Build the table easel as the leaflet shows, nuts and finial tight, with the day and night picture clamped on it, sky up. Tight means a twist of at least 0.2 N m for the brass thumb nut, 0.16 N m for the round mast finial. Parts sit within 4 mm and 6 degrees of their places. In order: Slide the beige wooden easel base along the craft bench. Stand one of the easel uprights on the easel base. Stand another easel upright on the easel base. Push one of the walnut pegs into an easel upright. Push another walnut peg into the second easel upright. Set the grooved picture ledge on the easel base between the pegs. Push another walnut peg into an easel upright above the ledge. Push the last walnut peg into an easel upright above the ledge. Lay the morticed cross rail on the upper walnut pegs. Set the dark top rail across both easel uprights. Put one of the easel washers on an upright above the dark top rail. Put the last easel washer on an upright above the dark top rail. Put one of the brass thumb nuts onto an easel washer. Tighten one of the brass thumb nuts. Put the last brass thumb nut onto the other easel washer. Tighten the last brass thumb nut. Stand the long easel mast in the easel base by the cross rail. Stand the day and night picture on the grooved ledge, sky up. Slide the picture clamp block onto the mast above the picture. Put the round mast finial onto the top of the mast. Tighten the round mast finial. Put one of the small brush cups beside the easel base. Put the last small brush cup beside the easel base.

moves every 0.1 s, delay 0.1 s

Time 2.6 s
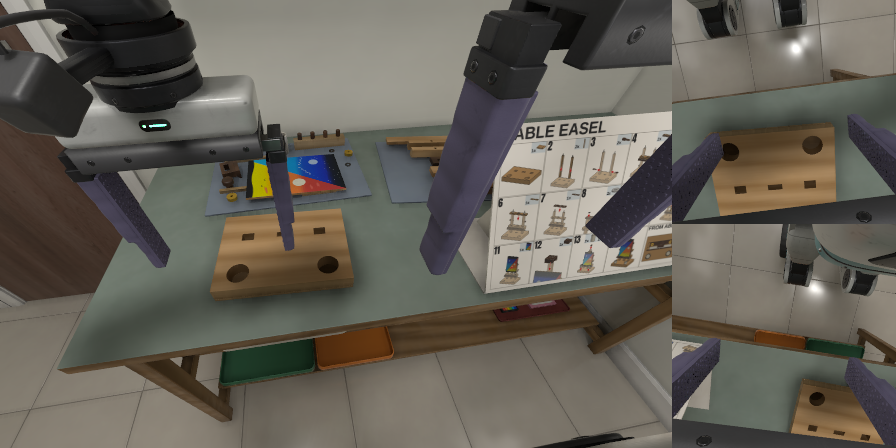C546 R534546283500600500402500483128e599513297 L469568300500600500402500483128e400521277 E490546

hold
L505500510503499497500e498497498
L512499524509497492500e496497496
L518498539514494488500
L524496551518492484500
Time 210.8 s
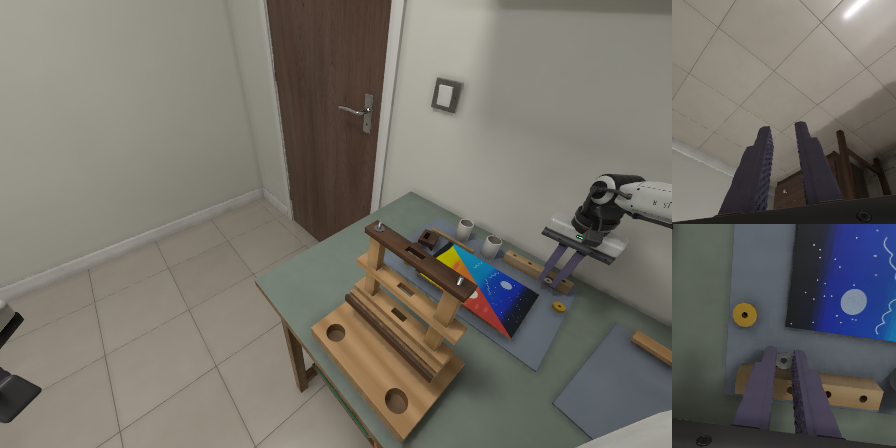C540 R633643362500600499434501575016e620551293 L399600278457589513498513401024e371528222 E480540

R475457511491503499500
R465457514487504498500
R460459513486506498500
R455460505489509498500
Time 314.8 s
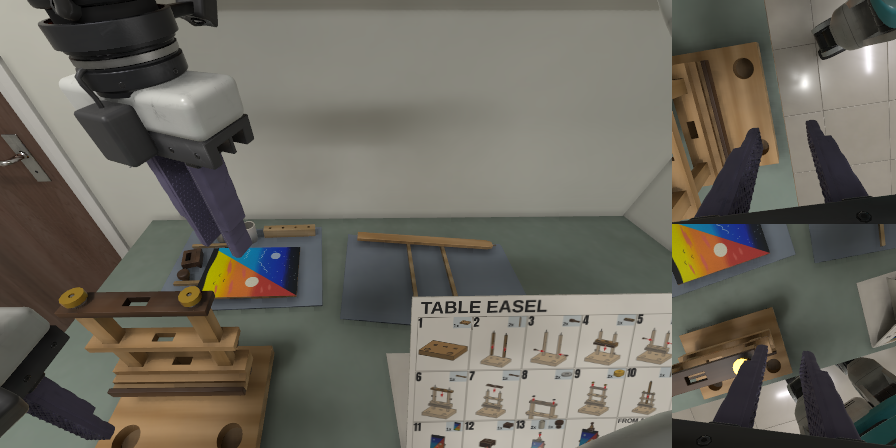C540 R472561309507599512591499459034e542491300 L439592264500600500500500400046e374524227 E480540

R561510517511501492500
R559516516510501492500
R557520515509500492500
R552521514509500493500e530500496
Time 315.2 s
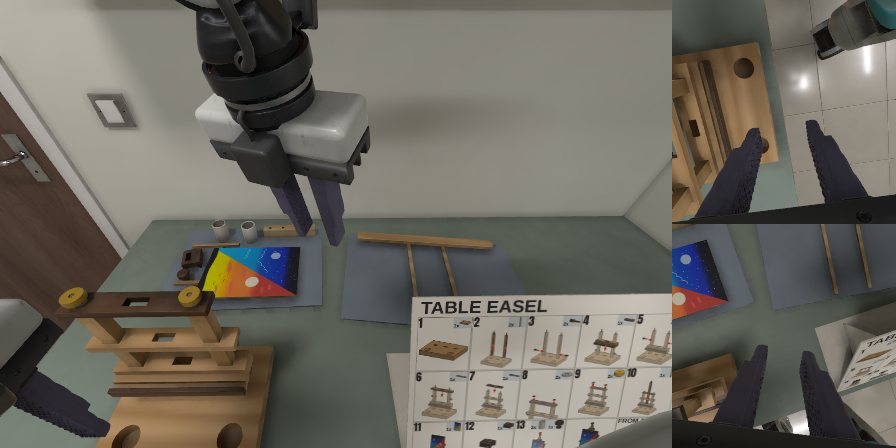C540 R498564316517595527591496458034e561488299 L439590264500600500500500400046e374523227 E480540

R541517511507500495500e522500495
R527511507505500496500
R514506504
hold
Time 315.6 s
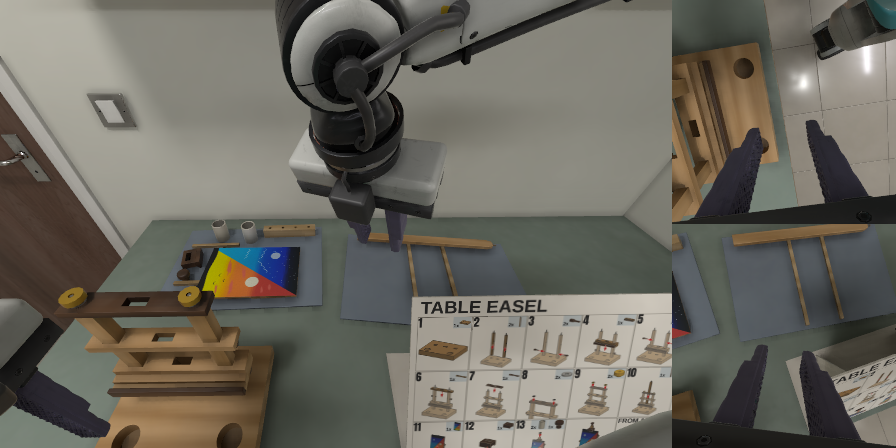C540 R516572321523590537590494458034e572488297 L439590264500600500500500400046e374523227 E480540

hold
hold
B498500498
B493500490
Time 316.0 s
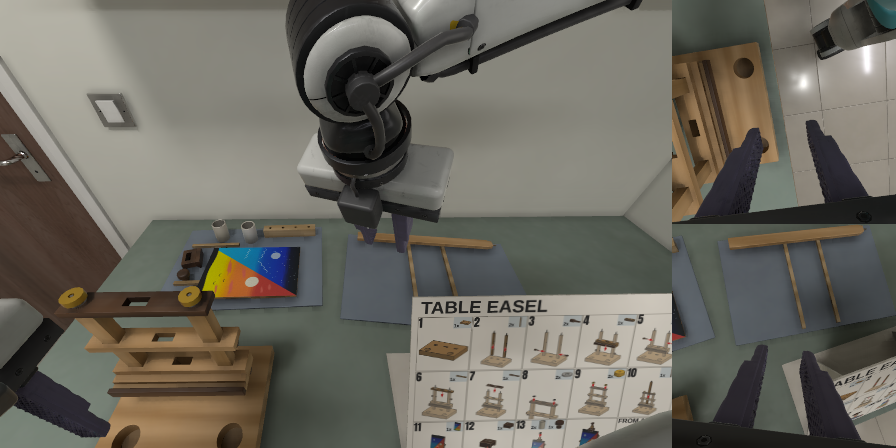C540 R517572321524590537590493457034e572488298 L439590264500600500501500400046e374523227 E480540

B485500480
L501499500 B477501469
R502499498 B470501459
B464502450
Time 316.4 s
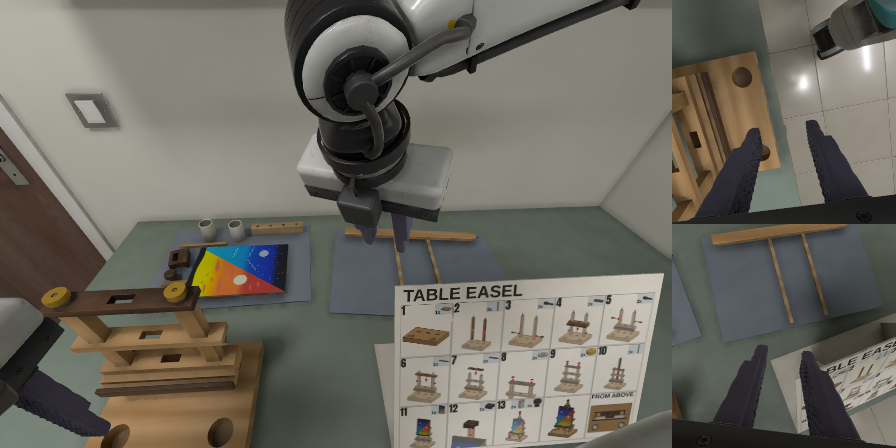C540 R517572321525590537590493457034e572488297 L439590264500600500500500400046e374523227 E480540

B458502442
B453503435
R501499499500501500500 L501500499 B449503430
B446504426
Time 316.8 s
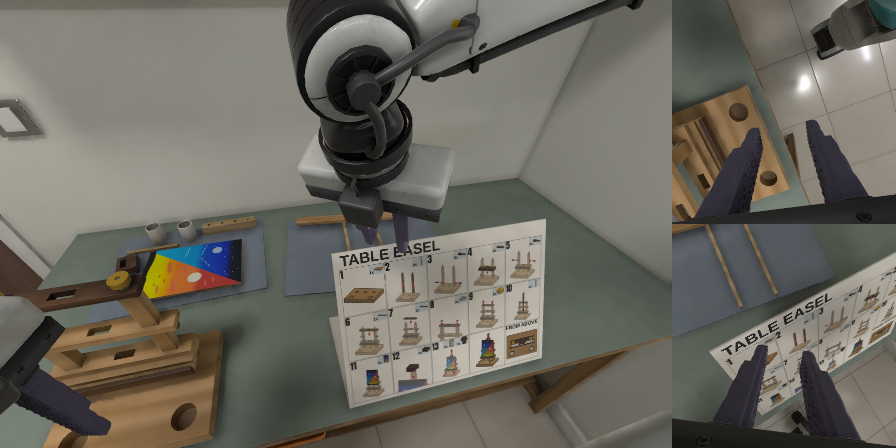C540 R518572321524590537590493457034e573488297 L439590264500600500500500400046e374523227 E480540

L500500500 B444504423
B444504422
B444504423
B445504425
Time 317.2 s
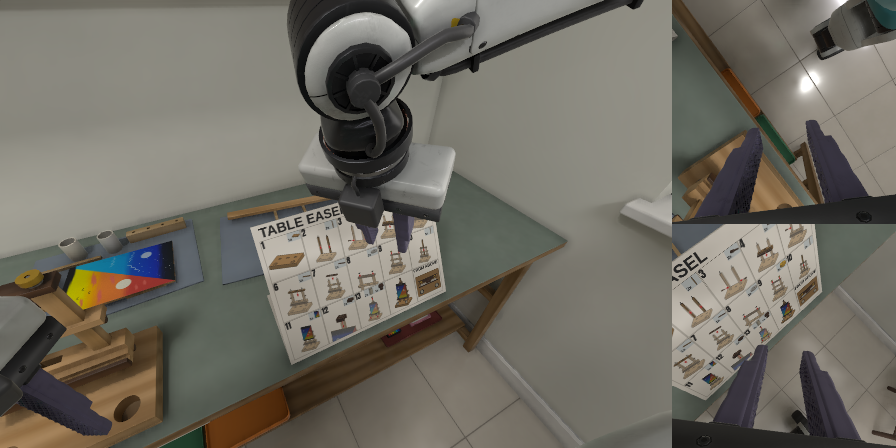C540 R518572321525590537590493457034e573488298 L440590264500600500501500400046e374523228 E480540

B448504428
B451503432
B455502438
B461502446
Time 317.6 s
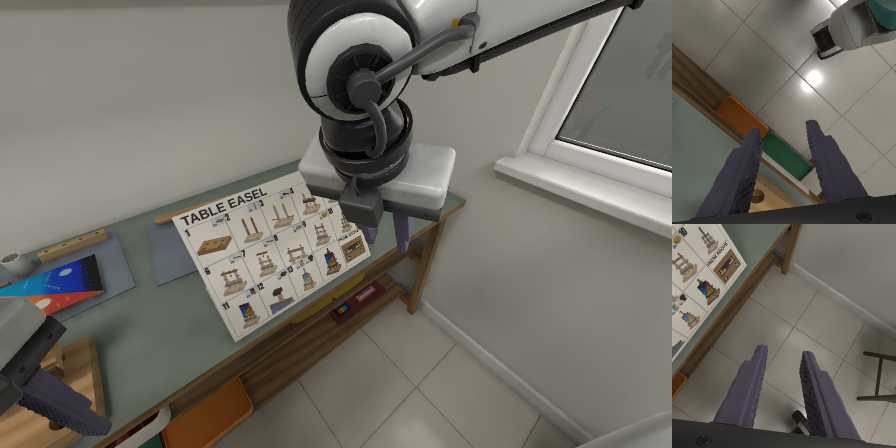C540 R518572321524590537590493457034e573488298 L440590264500600500500500400046e374523228 E480540

B467502454
R498501501 B474501463
B481500473
L499500500 B488500484
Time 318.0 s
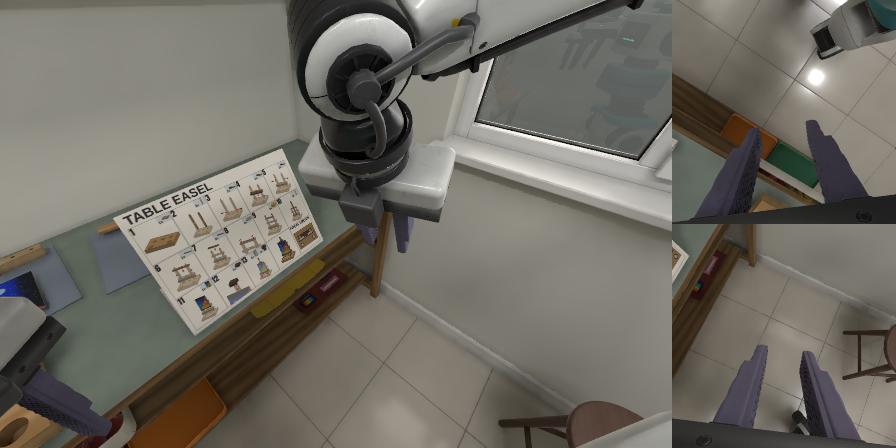C540 R518572321524590537590493457034e573488298 L440590264500600500501500400046e374523228 E480540

R498500501 B496500494
B505500497
B513500493
R500501502500499500500 B521500487
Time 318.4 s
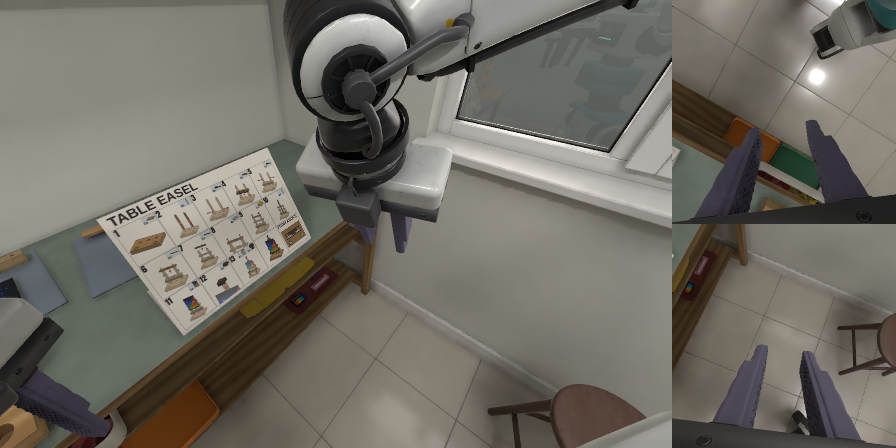C540 R517572322525590537590493457034e572488298 L439590264500600500500500400046e374523228 E480540

R501501501 B529499482
R500501501500500500500 B537499478
R500501501 B544499474
B550499470
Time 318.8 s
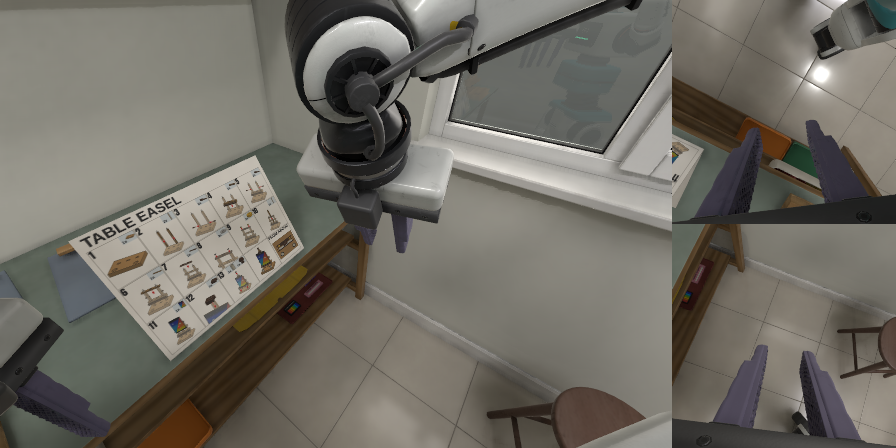C540 R517572322524589538590494457034e572488298 L439590264500600500500500400046e374523228 E480540

R501500501 B555498466
B559498463
B563498461
B566498460
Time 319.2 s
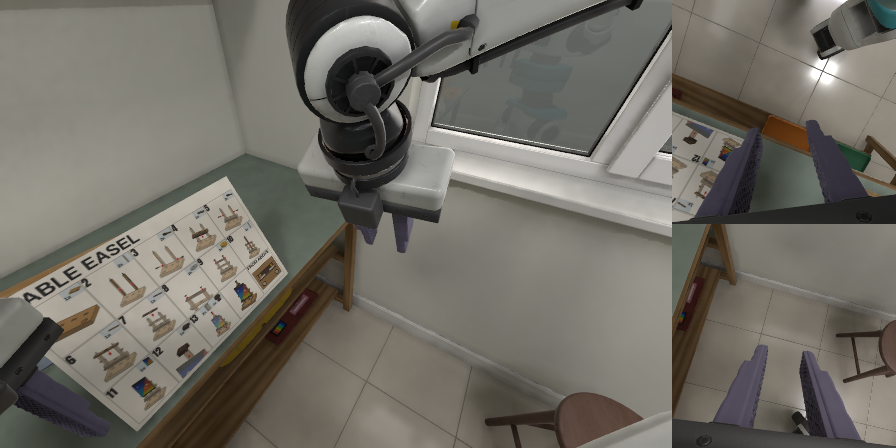C540 R518572321524589538590493457034e573488298 L439590264500600500500500400046e374523228 E480540

B569497459
B570497458
L501500501 B569497458
B567497459
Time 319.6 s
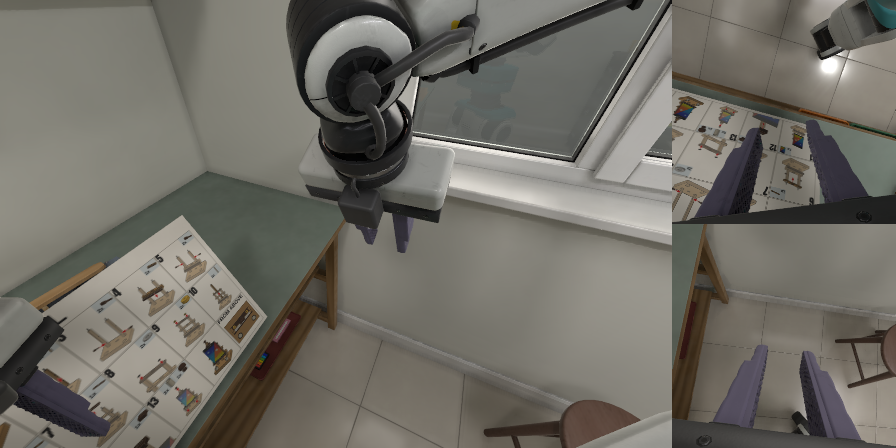C540 R518572321524589537590493457034e573488298 L439590264500600500500500400046e374523227 E480540

B565498460
B562498462
B558498465
B554498468
